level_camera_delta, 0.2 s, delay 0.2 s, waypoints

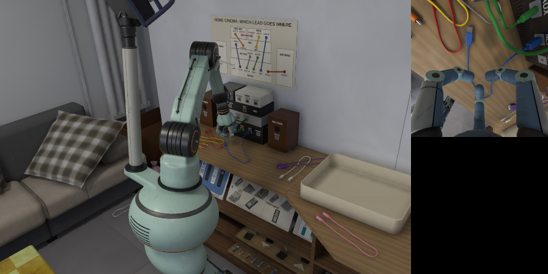R 69 839 1635, 17 98 9, 95 -14 -29, 22, tips 0 -19 133, 17 10 133, -16 9 132. Base. Camera 923, -3 45 89, 100 7 0

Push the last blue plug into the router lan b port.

R494503494509545515501i500500500m500500500 B500500500
